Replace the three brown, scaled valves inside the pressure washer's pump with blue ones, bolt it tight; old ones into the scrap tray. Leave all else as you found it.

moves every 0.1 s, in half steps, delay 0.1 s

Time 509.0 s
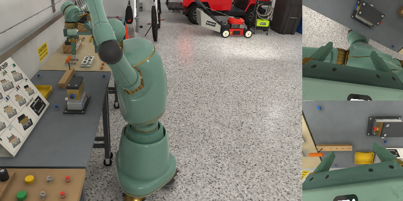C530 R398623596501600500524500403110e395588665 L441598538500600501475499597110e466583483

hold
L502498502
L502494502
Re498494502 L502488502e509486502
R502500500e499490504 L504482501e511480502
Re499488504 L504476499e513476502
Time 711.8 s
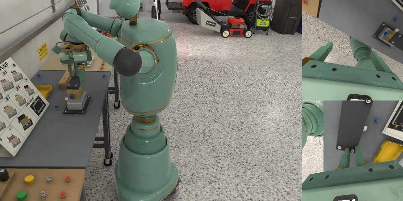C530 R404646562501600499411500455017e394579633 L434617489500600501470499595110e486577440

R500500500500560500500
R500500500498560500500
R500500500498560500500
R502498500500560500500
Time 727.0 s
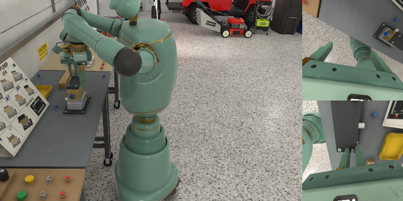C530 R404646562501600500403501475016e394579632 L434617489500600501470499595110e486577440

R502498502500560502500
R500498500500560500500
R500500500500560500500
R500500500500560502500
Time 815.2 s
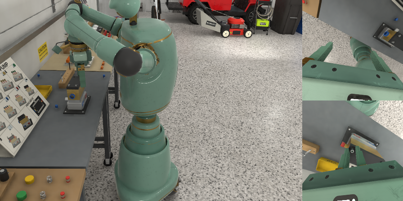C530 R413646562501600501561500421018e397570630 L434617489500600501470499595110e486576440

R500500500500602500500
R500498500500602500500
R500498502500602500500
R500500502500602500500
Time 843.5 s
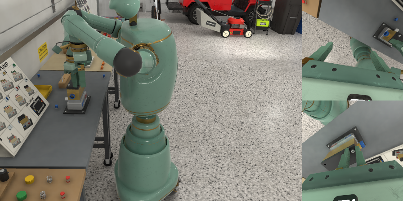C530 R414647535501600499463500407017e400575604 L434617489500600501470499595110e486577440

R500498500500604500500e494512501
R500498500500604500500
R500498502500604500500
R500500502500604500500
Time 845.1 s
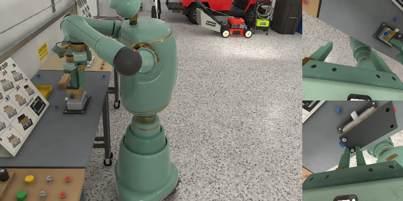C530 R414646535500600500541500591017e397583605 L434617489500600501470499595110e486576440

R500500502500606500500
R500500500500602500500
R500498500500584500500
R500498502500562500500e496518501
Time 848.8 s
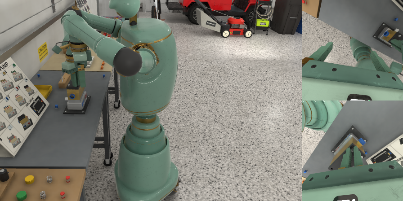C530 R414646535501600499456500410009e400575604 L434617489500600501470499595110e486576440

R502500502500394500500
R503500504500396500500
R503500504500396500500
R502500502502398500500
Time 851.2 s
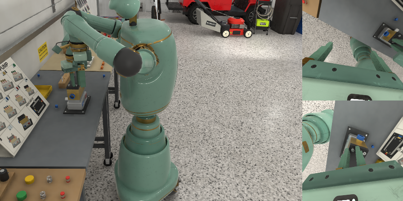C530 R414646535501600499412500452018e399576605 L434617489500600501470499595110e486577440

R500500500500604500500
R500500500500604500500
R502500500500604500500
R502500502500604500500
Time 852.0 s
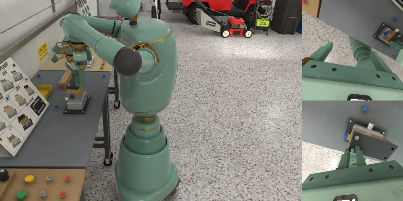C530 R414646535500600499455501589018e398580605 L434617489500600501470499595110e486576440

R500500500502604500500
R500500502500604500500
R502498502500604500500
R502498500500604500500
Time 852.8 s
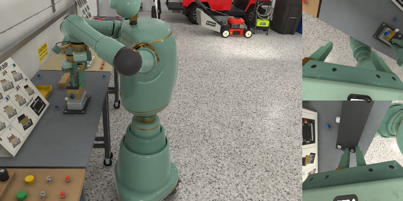C530 R414646535500600500590500544018e396586605 L434617489500600501470499595110e486576440

R500500500500534500500
R502500500500512500500
hold
hold
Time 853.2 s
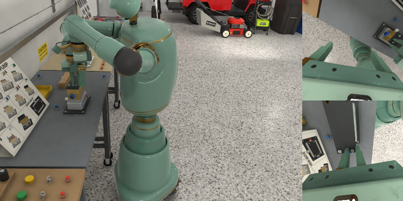C530 R414646535500600501599500515018e396588605 L434617489500600501470499595110e486576440

R500500500500498500489
hold
R500500502
hold
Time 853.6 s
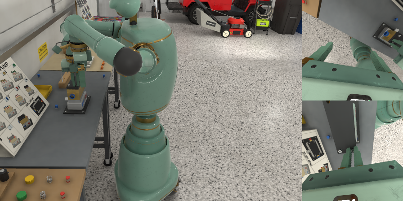C530 R414646535500600501599500516009e396588605 L434617489500600501470499595110e486576440

R502500502500498500500
R502500502500480500500
R502500502500458500500
R502500502500430500500
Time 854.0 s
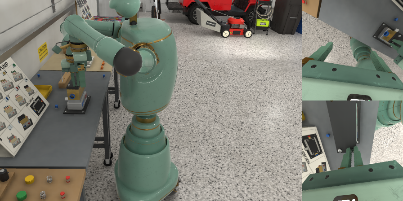C530 R414646535500600501596500526009e396587605 L434617489500600501470499595110e486576440

R502500502500406500500
R502500502500396500500
R503500504500396500500
R503500504500396500500
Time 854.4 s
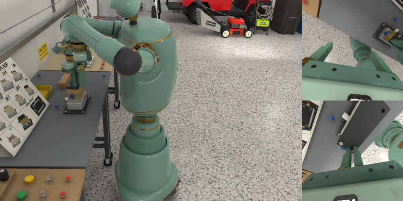C530 R414646535500600500557500582009e397584605 L434617489500600501470499595110e486576440

R501500504500396500500
R501500504500394502500
R501500504500394502500
R500500502500396500500
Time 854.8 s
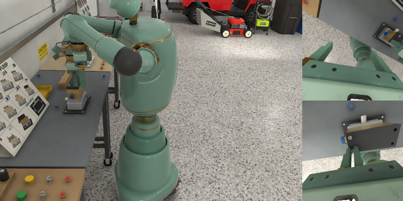C530 R414646535499600499481500598009e397581605 L434617488500600501470499595110e486576440

R501500504500396500500
R501500504500396500500
R501500504500396500500
R501500504500396502500
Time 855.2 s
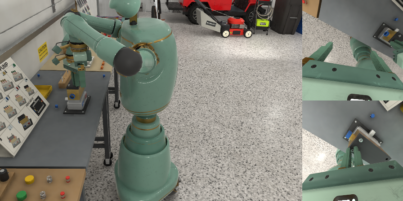C530 R414646535500600499417501555009e398578605 L434617488500600501470499595110e486576440

R500500502500396502500
R500500502500394500500
R502500502500394500500
R502500502500396500500
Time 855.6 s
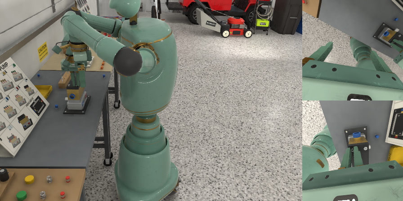C530 R414646535501600499402500478009e399576605 L434617489500600501470499595110e486576440

R502500502500396500500
R500500502500396500500
R502500502500396502500
R502500502500396502500
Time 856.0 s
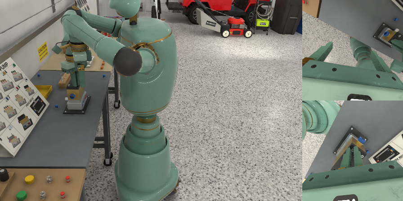C530 R414646535501600499447500415009e400575605 L434617488500600501470499595110e486576440

R502500502500396500500
R502500502500396500500
R502500502500394500500
R502500502502394500500
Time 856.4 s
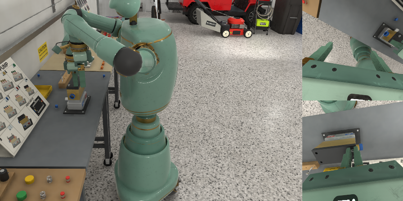C530 R414646535501600499524499403009e400573604 L434617488500600501470499595110e486576440

R502500502502398500500
R502500502500416500500
R502500502500440500509
R502500502500466500500
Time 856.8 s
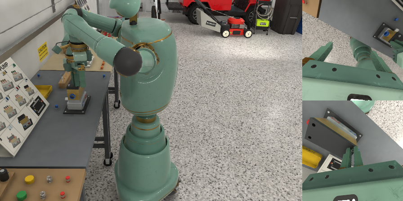C530 R414646535501600500580500440011e401573604 L434617489500600501470499595110e486576440

R500498502500490500500
R500498502500518500500
R500498500500544500500
R500498500500572500500
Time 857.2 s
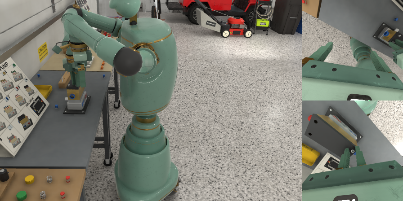C530 R414646535501600500580500440018e401573604 L434617489500600501470499595110e486576440

R500498500500594500500
R500500502500602500500
R500500502500604500500e494512503
R500498502500604500500
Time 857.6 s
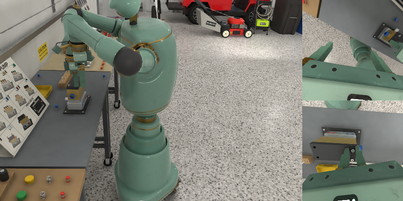C530 R414646535501600500522500402018e401573604 L434617489500600501470499595110e486576440

R500498500500604500500
R502498500500604500500
R502500502500604500500
R500500502500604500500
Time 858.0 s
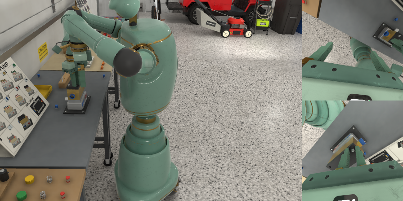C530 R414646535501600499446500416018e400575604 L434617489500600501470499595110e486577440

R500500500500604500500
R502500500500604500500
R502500500500604500500
R502500500500606500500
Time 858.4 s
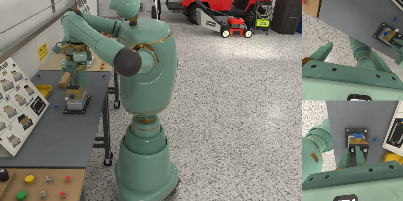C530 R414646535501600499402500480018e399576605 L434617489500600501470499595110e486577440

R502500500500606500500
R500500502500604500500
R500498502500604500500
R502498500500604500500
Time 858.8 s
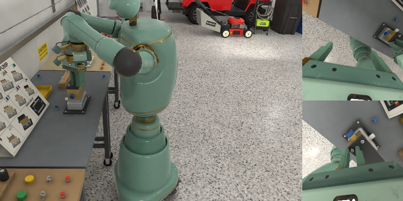C530 R414646535500600499418501557018e399578605 L434617489500600501470499595110e486577440

R502498500500604500500e496516499
R500500500500604500500
R500500502500604500500
R500500502502604500500
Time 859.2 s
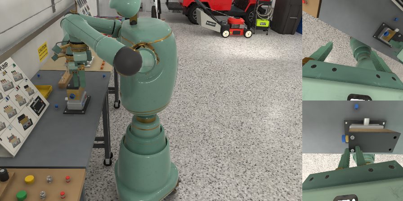C530 R414646535499600499483501599018e398581605 L434617489500600501470499595110e486576440

R500500500502604500500
R502500500500604500500
R502498502500604500500
R500498502500604500500
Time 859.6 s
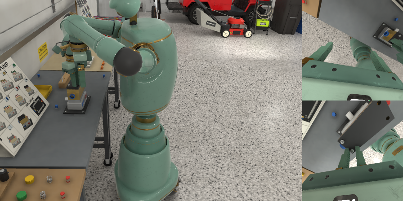C530 R414646535500600500559500581018e397583605 L434617489500600501470499595110e486576440

R500500502500602500500
R500500500500584500500
R500500500500562500500
R502500500500534500500
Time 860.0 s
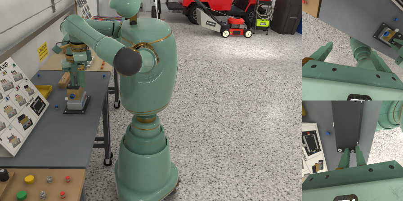C530 R414646535500600500597500525018e396586606 L434617489500600501470499595110e486576440

hold
R500498502500502500500
R500498502
hold
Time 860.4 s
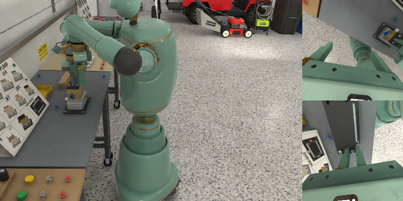C530 R414646535500600500599500515018e396587606 L434617489500600501470499595110e486576440

R502500500500498500489
hold
hold
R502498500
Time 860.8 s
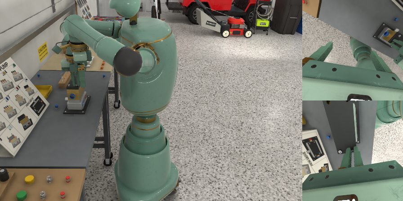C530 R414646535500600500599500516009e396587605 L434617489500600501470499595110e486576440

R502498500500498500500
R502498498500480500500
R502498498500458500500
R502498500500430500500
R502498500500406500500
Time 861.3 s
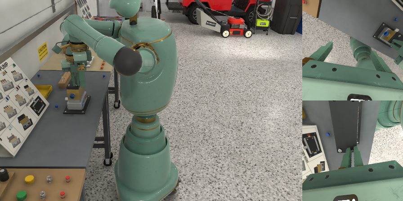C530 R414646535500600501595500531009e396586605 L434617489500600501470499595110e486576440

R502498500500396500500
R502498500500396500500
R502498500500396500500
R502498500500396500500
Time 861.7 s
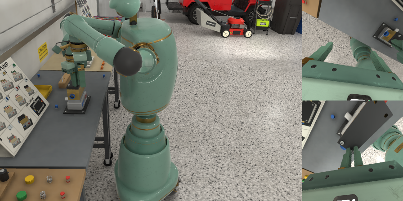C530 R414646535500600501549500587009e397583605 L434617489500600501470499595110e486576440

R502498500498396500500
R502498502498396500500
R502500502500396500500
R502500502500396500500
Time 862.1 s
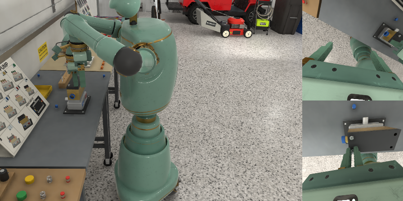C530 R414646535499600499471500596009e398580605 L434617489500600501470499595110e486576440

R502500502500396500500
R502500502500394500500
R502500502500394500500
R500500502500396500500
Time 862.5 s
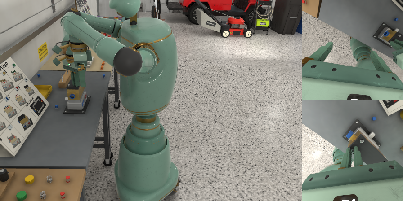C530 R414646535500600499411500546009e399577605 L434617489500600501470499595110e486576440

R500500502500396500500
R500498502500396500500
R500500502500396500500
R500500500500396500500
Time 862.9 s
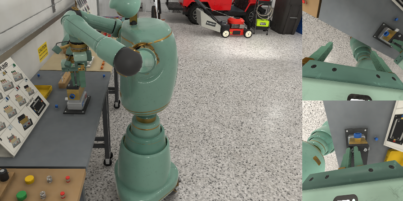C530 R414646535500600499405500469009e399576604 L434617488500600501470499595110e486576440

R500498500500396500500
R500498500500396500500
R500498502500396500500
R500498502498396500500
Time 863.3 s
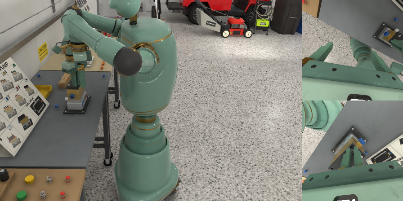C530 R414646535501600500456500410009e400574604 L434617489500600501470499595110e486576440

R502498502500396500500
R502498502500396500500
R502498502500396500500
R502498502500398500500
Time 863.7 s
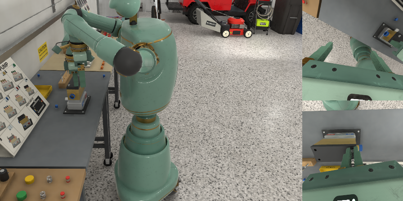C530 R414646535501600500533500406009e401573604 L434617489500600501470499595110e486576440

R502498500500414500500
R500498500500438500509
R500498500500466500500
hold
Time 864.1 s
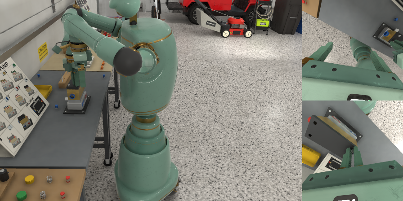C530 R414646535501600501583499444009e401573604 L434617489500600501470499595110e486576440

hold
hold
hold
R502500502500502500500
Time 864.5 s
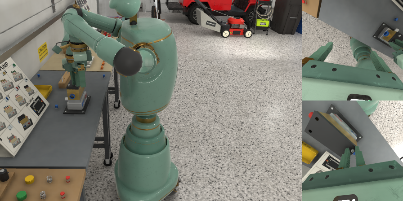C530 R414646535501600501586500449018e401572604 L434617489500600501470499595110e486576440

R502500502500520500500
R500500500500544500500
R500500500500570500500
R500500500500592500500
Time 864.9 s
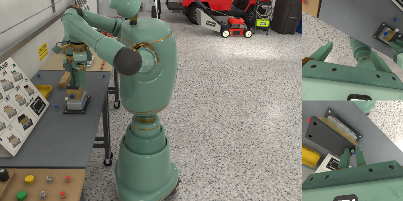C530 R414646535501600501576500435018e401573604 L434617489500600501470499595110e486576440

R500498502500602500500
R502498502500604500500
R502498502500604500500e496510501
R502500500500604500500
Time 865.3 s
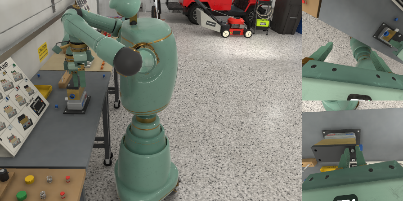C530 R414646535501600500512500401018e400573604 L434617489500600501470499595110e486576440

R500500500500604500500
R502498500500604500500
R502498502500606500500
R500500502500606500500
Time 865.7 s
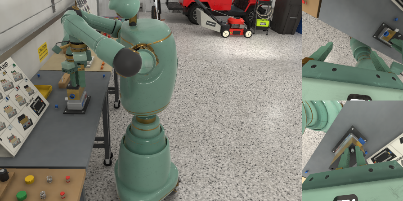C530 R414646535501600499438500422018e400575604 L434617489500600501470499595110e486577440

R500500500500604500500
R500500500500604500500
R502500500500604500500
R502500502500604500500
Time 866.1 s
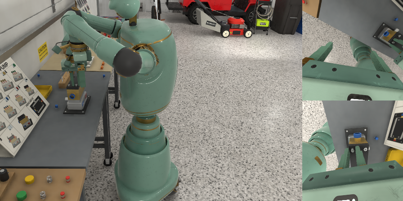C530 R414646535500600499400500491018e399576604 L434617489500600501470499595110e486577440

R500500502500604500500
R500498500500604500500e494516503
R500498500500604500500e494516501
R500498500500604500500
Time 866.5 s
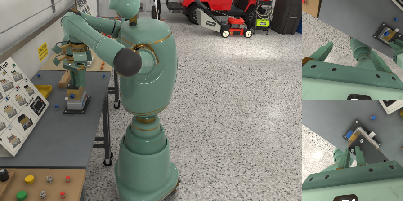C530 R414646535500600499424501565018e398578605 L434617489500600501470499595110e486577440

R502500500500604500500
R502500500502604500500
R502500502502604500500
R500498500500604500500
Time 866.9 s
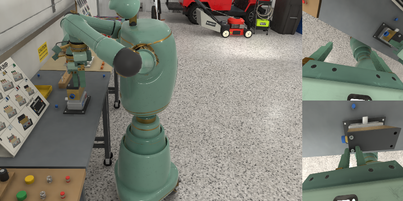C530 R414646535500600500493500600018e398581605 L434617489500600501470499595110e486577440

R500498500500604500500
R500498502500604500500
R500500502500606500500
R500500500500602500500
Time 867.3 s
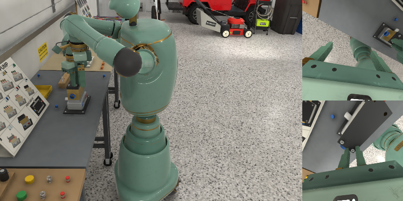C530 R414645535500600500566500575018e397583605 L434617489500600501470499595110e486577440

R500500500500584500500
R502500500500562500500
R502500502500534500500
hold
